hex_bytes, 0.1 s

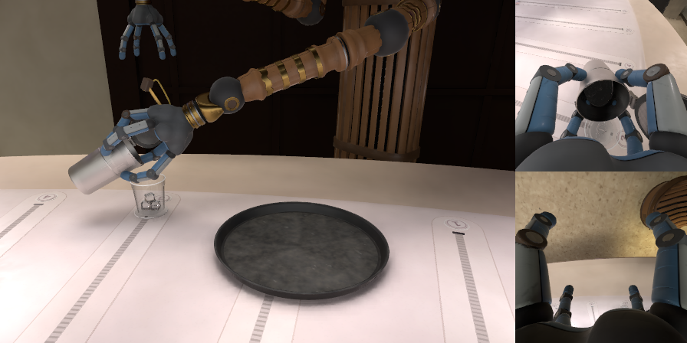R -434 121 1636, 0 100 0, 66 0 -75, 195, tips 0 -110 179, 109 0 179, 0 109 179, -109 0 179. L -316 289 857, -88 46 -12, -44 -68 59, 76, tips 0 48 178, 49 0 178, 0 -47 178, -47 0 178. Camera 1442, 0 36 93, 100 1 0

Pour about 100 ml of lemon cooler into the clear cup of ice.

8008077FD8008008000008008008008008008008008008008008008008088027F07A3858810AFE800800800800800800800800800800800800
